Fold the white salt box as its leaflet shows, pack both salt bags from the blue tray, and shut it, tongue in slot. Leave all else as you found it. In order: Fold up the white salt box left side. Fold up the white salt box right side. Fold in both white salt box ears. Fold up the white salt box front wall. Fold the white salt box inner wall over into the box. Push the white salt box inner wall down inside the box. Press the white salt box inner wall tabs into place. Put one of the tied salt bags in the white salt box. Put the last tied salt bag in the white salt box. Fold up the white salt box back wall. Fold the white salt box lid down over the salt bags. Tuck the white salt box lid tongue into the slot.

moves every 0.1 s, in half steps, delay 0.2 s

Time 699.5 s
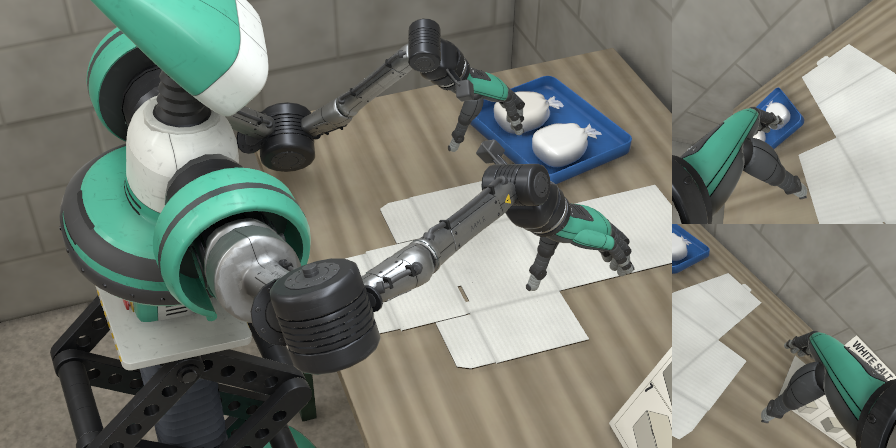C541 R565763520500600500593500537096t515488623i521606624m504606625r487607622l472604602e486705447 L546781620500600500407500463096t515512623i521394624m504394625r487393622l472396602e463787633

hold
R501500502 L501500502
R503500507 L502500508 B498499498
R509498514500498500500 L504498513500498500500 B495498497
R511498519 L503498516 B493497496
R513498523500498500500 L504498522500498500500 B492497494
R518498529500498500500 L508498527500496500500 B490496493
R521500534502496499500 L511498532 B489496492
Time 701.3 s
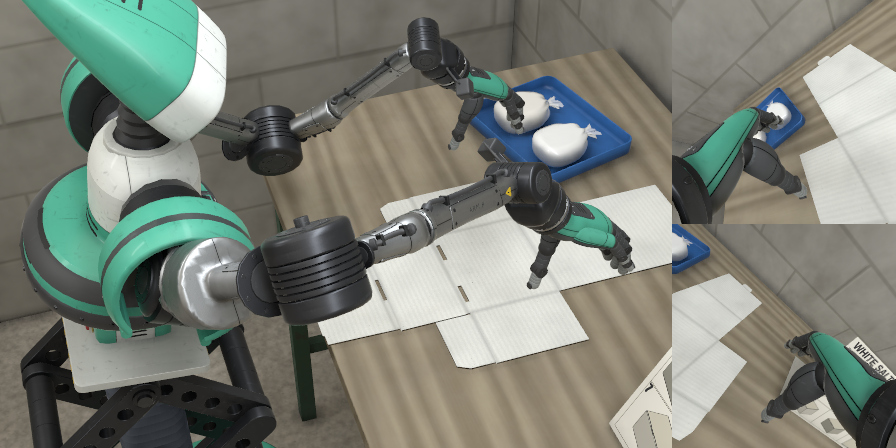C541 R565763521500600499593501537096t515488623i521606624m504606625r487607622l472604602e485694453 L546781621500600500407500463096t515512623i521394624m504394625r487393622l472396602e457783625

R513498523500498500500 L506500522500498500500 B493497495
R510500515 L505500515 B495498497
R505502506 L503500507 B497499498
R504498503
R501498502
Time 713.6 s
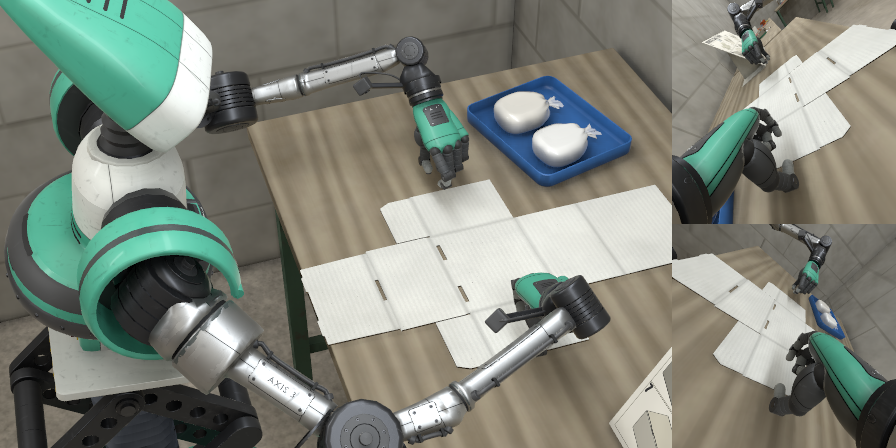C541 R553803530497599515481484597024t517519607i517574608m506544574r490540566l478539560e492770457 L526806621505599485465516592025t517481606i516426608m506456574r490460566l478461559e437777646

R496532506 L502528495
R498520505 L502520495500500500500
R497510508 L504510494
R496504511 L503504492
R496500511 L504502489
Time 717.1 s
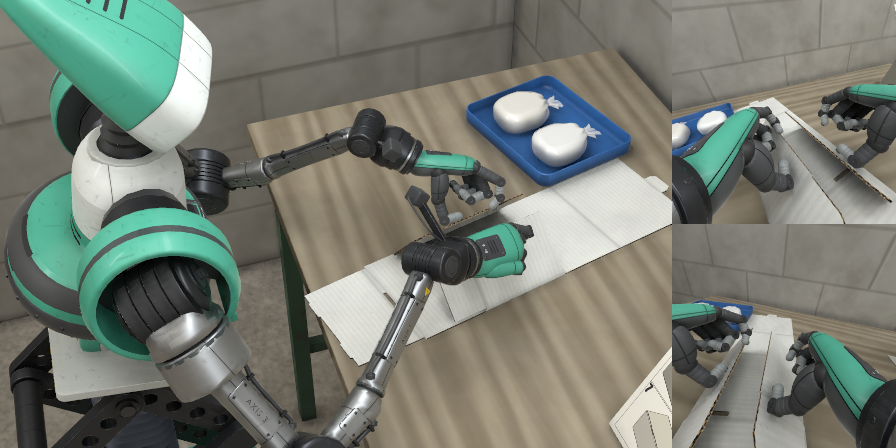C541 R545797566507581558595476522026t520518606i517574608m506544574r490540566l478539560e475793465 L539796585536581454408525472025t511478605i520421610m506456574r490460566l478461559e426801622

Lt505486497i500517494m500500497r500500497
Lm500500497r500500497l501500497
Rt499500500 Lt502495499i501513494m500500497r500500497
Lt501503502i500507497m500500497r500500497l501499498
R500498500 L499504503500498500500t501507503i500503498m500500497r500500497l500500498
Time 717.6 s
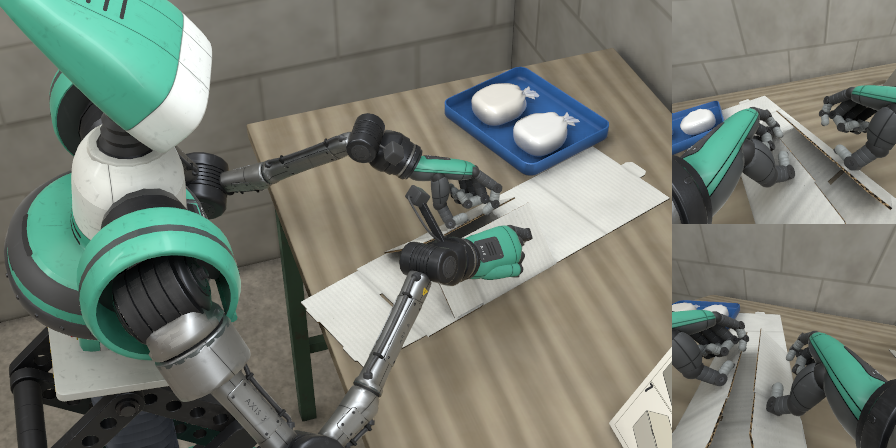C541 R544798567507581558595477520025t520519606i517574608m506544574r490540566l478539560e474794466 L539798585537581454408524468010t516468603i518429608m506456570r490460562l479461556e425802621

R502488495496496497500t499500500 L497494508504502500500t501508503i499501498m500500497l500500498
R505474487492488493500t499500500 L494480516508510498500t501508503i499499499m500500497r500499498l500499498
R504460471487474491500t499500500 L486464527515524499500t500508504i499497500l500499499
R502452457481462489500 L480454536522536500500t500507503m500500501r499498500l500499501
R496456451479450488500t499500499 L472454540526548499500t500506502i500496501m500502508r500501504l500501504e514454566
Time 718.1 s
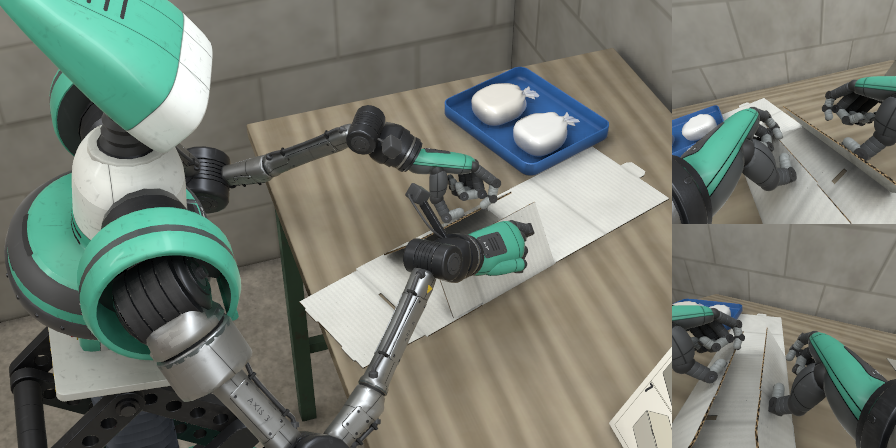C541 R545794565506583555593475528025t518519606i517574608m506544574r490540566l478539560e476792464 L538795588533583455406525475016t517474604i517430607m506456565r490460558l479460553e426801623

R499502503500502500500 L501502497500498500500t500505501i500497500r500501504l500501503e498502496
R502518523t499500500e486532527 Lt500504501m500500506l501502503
Rt501500500 L506510488m500498503r500500502l501501503
Lr500500502l500500502
Rt501500500 Lr500500502
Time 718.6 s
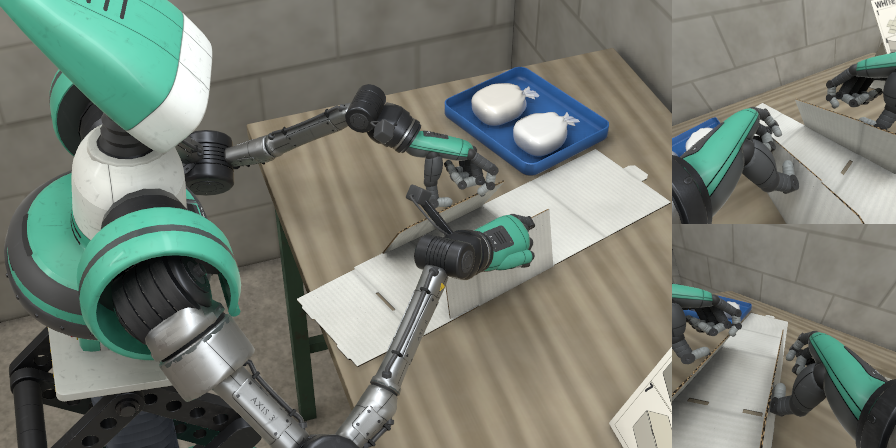C541 R545790561503586551588474539024t517519606i517574608m506544574r490540566l478539560e480786459 L536792591529586458404526487026t516482607i517426607m506458573r490460562l479461557e427797630

Lr500500502l500500501
L498500501t501499499r500500502
R497486484494478496500 L489484514507522501500l500500501
R494466459482450491500 L476462534520550499500t501498499
R489460450480436485500t500500501 L467458538527564496500
R481468456482434482500t499500501 L464468531525566492500
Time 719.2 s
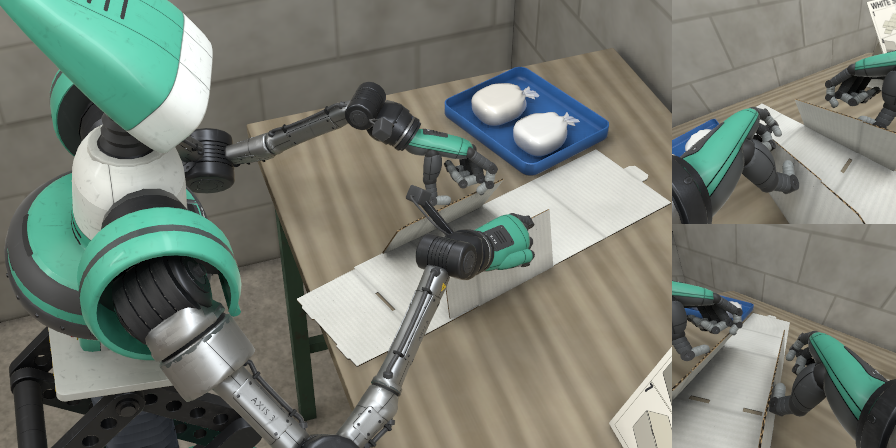C541 R544789560501587549586474545024t517519606i517574608m506544574r490540566l478539560e481784457 L535790592526587458404526493026t517482606i517425607m506456574r490460566l479462559e428795632

R478476459488434479500t499500500 L461476525521566488500
R476480458494434478500 L457480525515566486500
R470486452505436478500 L450486526508564480500e491492513
R465492446514436478500 L445490529500564476500e483502506
R466496443519438480500 L441492530494562474500e481504502
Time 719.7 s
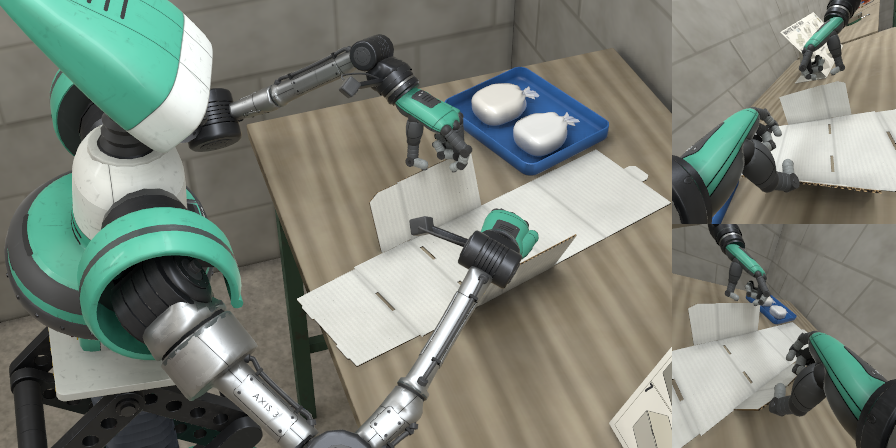C541 R539782547492594534539472587024t517519606i517574608m506544574r490540566l478539560e485773449 L525783600511594467421529554025t517481606i517425607m506456574r490460566l478461559e429784645

R471496445521442483500e487516500 L442492532492558473500
R478496453518452487500 L452496525492548479500
R482498467512466492500 L466500516494534487500
R489498481506482495500 L482500509497520493500
R497500493502492499500
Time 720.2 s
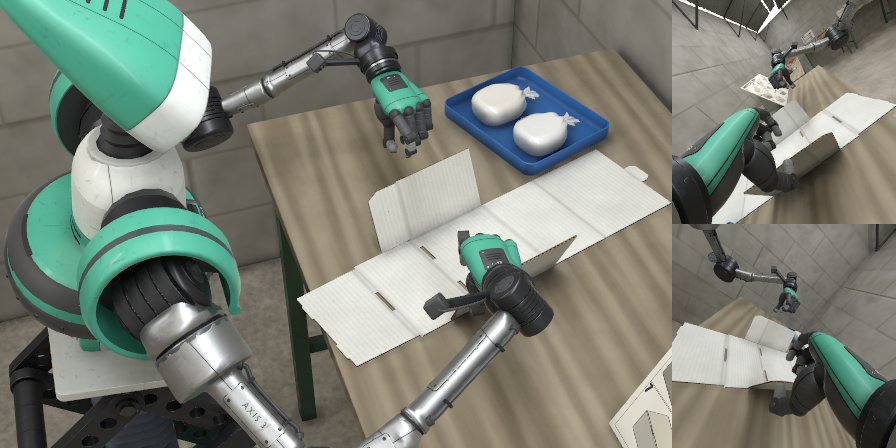C541 R531780533489589544485455588024t517519606i517574608m506544574r490540566l478539560e480776446 L511780607514589457467545583025t517481606i517425607m506456574r490460566l478461559e425785646

L497498499
hold
Lt499500501
Lt500501503i499498504m500500502
Lt502506510i500491512m499498515
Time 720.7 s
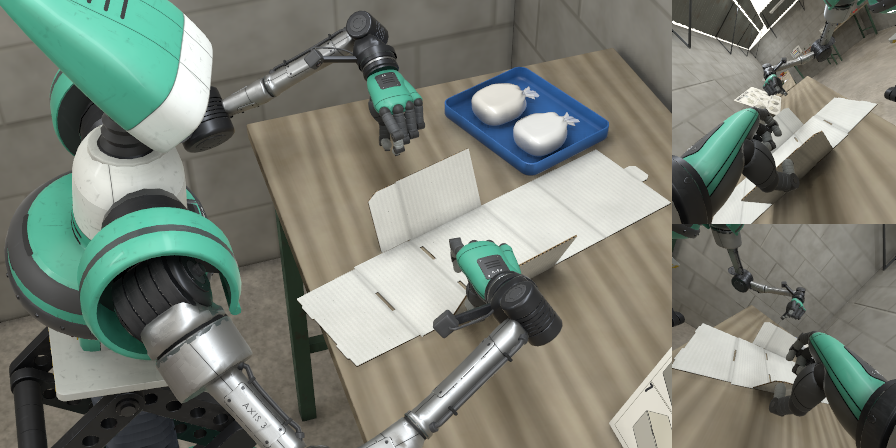C541 R530780531487588545476453585024t517519606i517574608m506544574r490540566l478539560e480776446 L508780608513588455476547585025t517481606i517425607m506456574r490460566l478461559e425785646

Lt501516516i503479517m499481539
Lt499526513i504474511m500457545
Lt498524506i506482503m501447530
Lt499513501i505493500m501460511
Lt498505499i503498500m501477501
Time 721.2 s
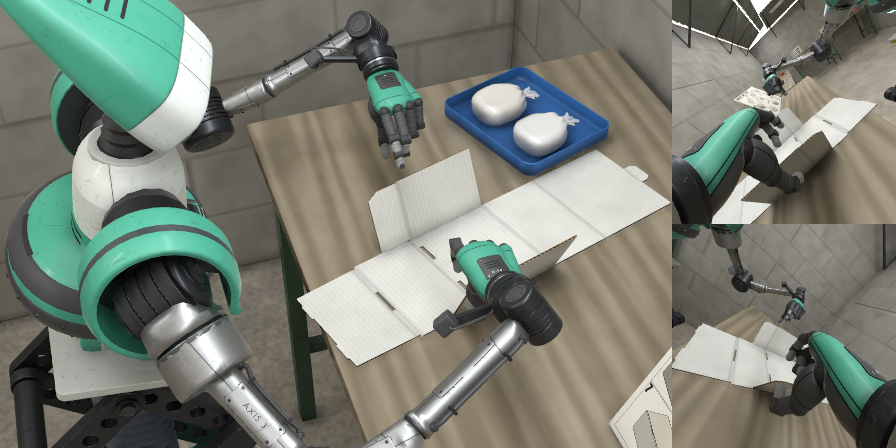C541 R530780531487588545476453585024t517519606i517574608m506544574r490540566l478539560e480776446 L508780608512588455476547585076t517503624i519398625m505426621r490460566l478461559e425785646

hold
hold
Lt500501500
hold
hold
Rt500499502i499502503m500500501
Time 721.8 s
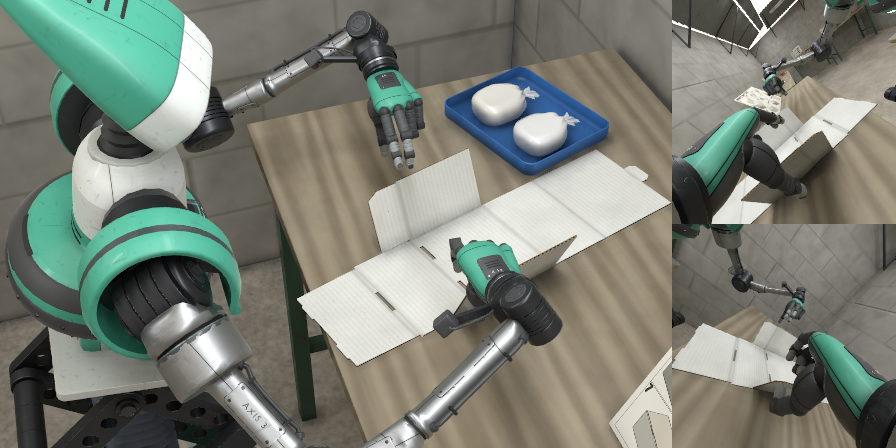C541 R530780531487588545476453585024t517519606i517574608m506544574r490540566l478539560e480776446 L508780608512588455476547585096t515512623i523394624m506394625r490460566l478461559e425785646

Rt501495509i500509511m499501513
Rt502485516i502520516m499512534
Rt501475514i505526512m499542546
Rt500475507i506517505m501554534
Rt498486501i502509499m501547514
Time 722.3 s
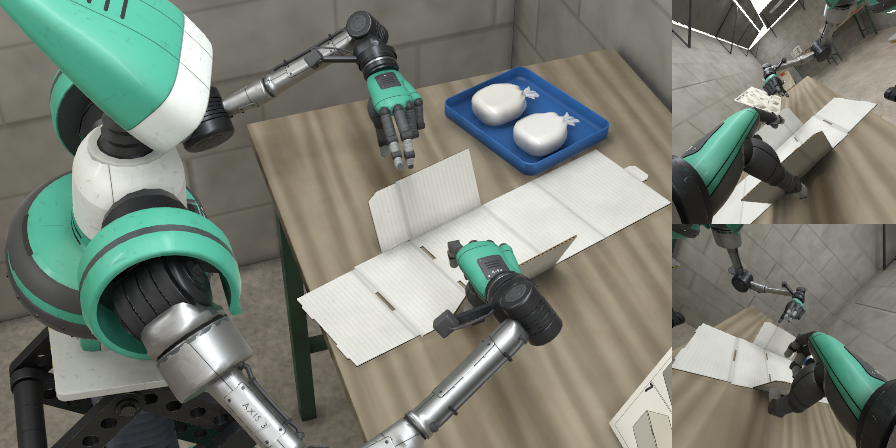C541 R530780531487588545476453585047t518509620i517591623m505549601r490540566l478539560e480776446 L508780608512588455476547585096t515512623i523394624m506394625r490460566l478461559e425785646

Rt497494499i503503499m501525501
hold
hold
hold
Rt500499500
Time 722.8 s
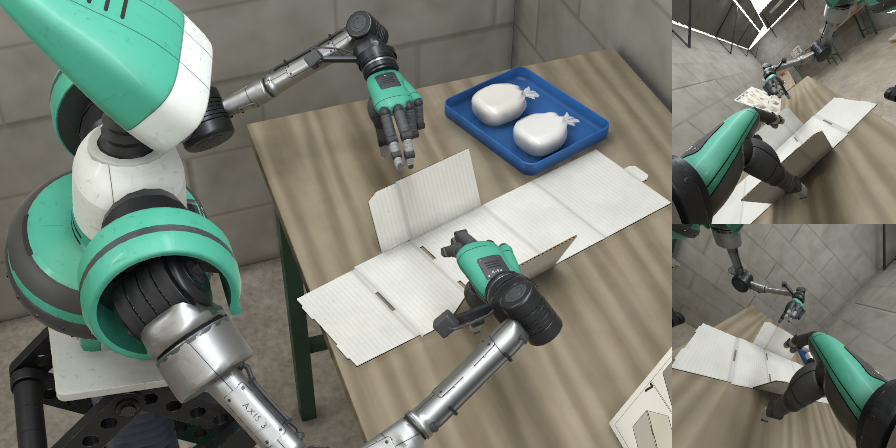C541 R530780531487588545476453585096t515488623i524606624m506606625r490540566l478539560e480776446 L508780608512588455476547585096t515512623i523394624m506394625r490460566l478461559e425785646

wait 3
R508498503499494498500t500505501i500491501m500494500 L492500493503492501500t500495501i500505501m500506500
R520498508496484497500t500510501i500488501m500489500 L481500484505484502500t500490501i500510501m500511500
R531498518494474496500t500512501i500486501m500487500 L470500470509474505500t500488501i500513500m500513500
R539496526493466495500t500513500i500487500m500487500 L465500459510466506500t500487500i500511500m500512500
R533502526494468496500t500513500i500488500m500487500 L468502460509470505500t500488500i500511500m500512500
R522510523494476496500t500513500i500489500m500488500 L476508469508478503500t500488500i500512500m500512500
